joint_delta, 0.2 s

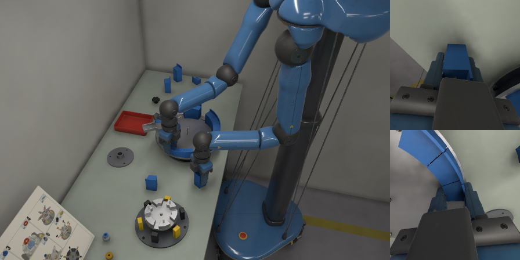R joints -38 25 67 0 -92 -106, 476 91 91, 0 0 -100, 59 81 -1, 35. L joints 2 -14 105 0 -91 30, 347 224 42, 0 0 -100, 53 -85 0, 39. Torso joints 842. Base. Camera 418 1129 1159, -3 -73 -68, -100 3 2

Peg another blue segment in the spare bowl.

R500501491500508500521 L499502500500498501490 B500500500
